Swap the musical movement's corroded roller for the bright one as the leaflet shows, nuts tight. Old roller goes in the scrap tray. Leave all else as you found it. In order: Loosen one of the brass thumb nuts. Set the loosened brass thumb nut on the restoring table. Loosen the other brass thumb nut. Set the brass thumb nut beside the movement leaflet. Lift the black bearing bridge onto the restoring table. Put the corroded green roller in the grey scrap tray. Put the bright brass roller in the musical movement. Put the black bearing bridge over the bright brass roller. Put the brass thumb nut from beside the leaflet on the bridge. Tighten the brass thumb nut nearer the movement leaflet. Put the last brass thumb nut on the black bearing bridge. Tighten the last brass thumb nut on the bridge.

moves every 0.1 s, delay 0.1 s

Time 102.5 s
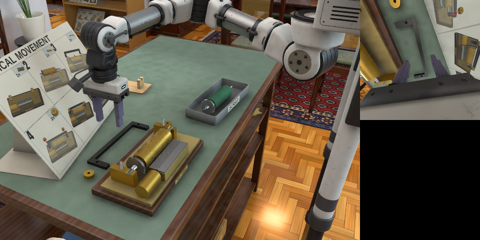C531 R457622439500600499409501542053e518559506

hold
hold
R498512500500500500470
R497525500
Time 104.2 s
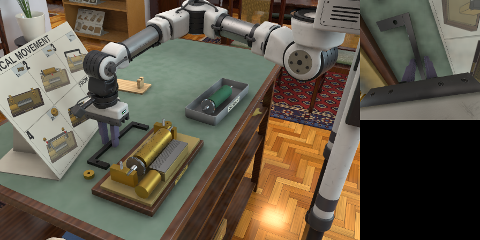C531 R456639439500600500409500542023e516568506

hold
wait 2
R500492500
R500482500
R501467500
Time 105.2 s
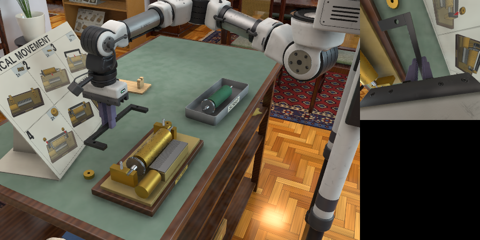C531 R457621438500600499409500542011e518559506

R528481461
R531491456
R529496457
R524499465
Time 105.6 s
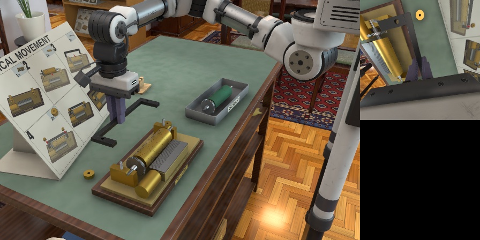C531 R467611423500600500409500542011e515553500

R517500475
R509499487
hold
hold
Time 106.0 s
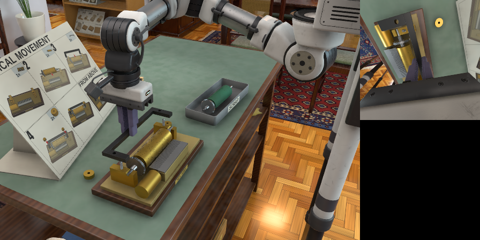C531 R475611412500600500409500542011e512552494

hold
R502505505
R505510509
R505512509
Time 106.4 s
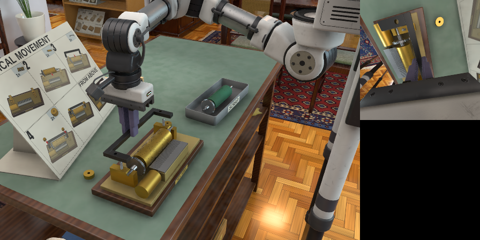C531 R476613413500600500409500542011e512552495

R504509506
R502505503
hold
hold
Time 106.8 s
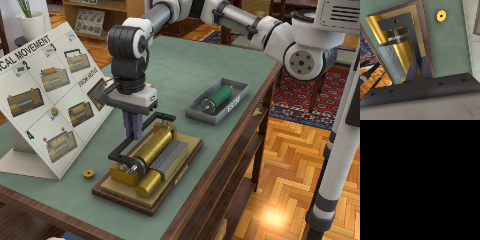C531 R477616415500600499409500542011e514554498

hold
R501501500
R501502500
R500504500
R500505500
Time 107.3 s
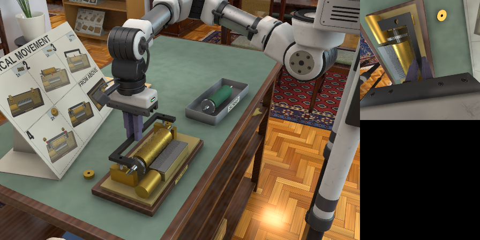C531 R477617415500600500409500542011e514554498

R500508500
R500509500
R499508500
R499506500
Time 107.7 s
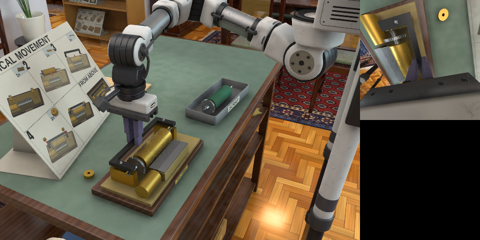C531 R477621415500600499409500542011e513556498

R500503500
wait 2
R500500500500500500514
R500500500501500500508
hold
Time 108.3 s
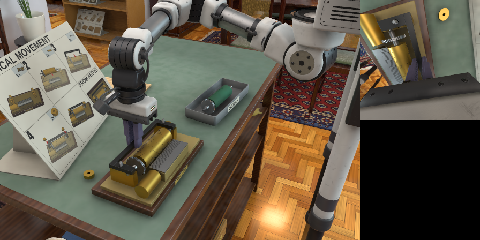C531 R477622415500600500409500542011e513556498

hold
hold
hold
hold
hold
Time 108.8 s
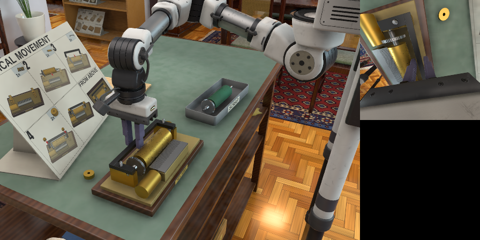C531 R477622415500600500409500542019e513556498

R500489499
R497477498
R483475494500501500500
R468480489500502500500
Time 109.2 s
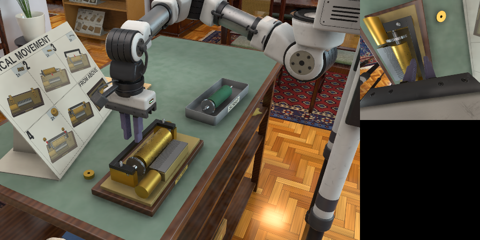C531 R476618415500600500409500542019e513554497

R455491483500503500500
R450502481500503500500
R455517483500503500500
R465529487
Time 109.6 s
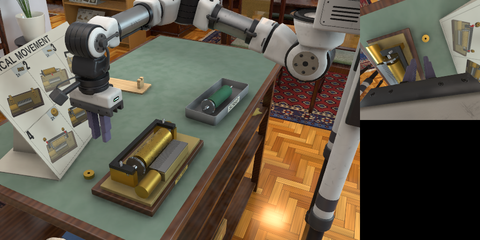C531 R457614408501600500411501546019e506554485

R479532493
R491527497
R498516499
R499506500
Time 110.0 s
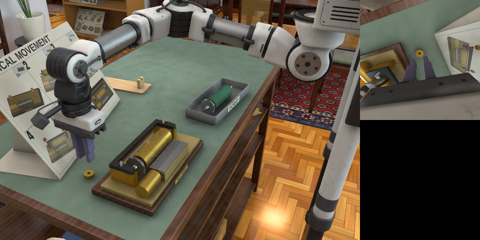C531 R449626405501600500412501547019e502562478

hold
hold
R501509500500501500516
R501518499
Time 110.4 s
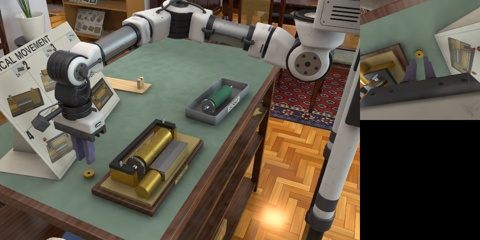C531 R449626405500600500412500547019e502562478

R500522498
R500520499
R500516500
R501511500
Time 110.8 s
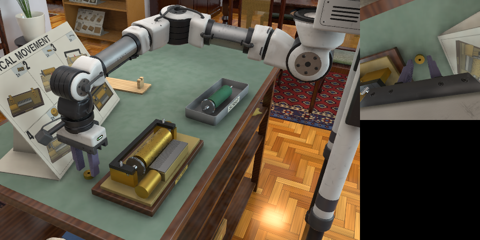C531 R449634405500600500412500548035e501566477

R500506500
hold
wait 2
R500500500500500500465
hold
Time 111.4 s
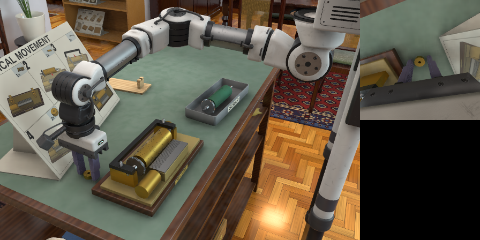C531 R449638405500600500412500548035e501568478

hold
hold
hold
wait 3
R500487500
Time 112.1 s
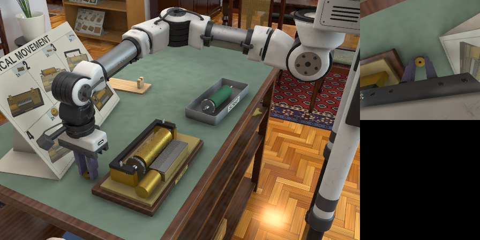C531 R449638405500600500412500548023e501568478

R501473500
R503459499
R508451497
R518449491500501500500
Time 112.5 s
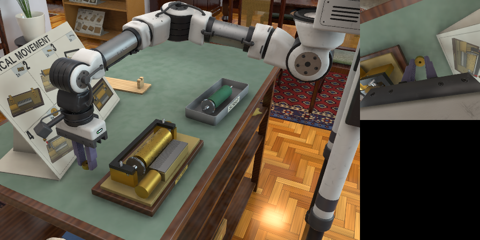C531 R449628405500600500412500548023e502563478

R529455485500502500500
R538468481500503500500
R542481480500503500500
R536492483500502499500
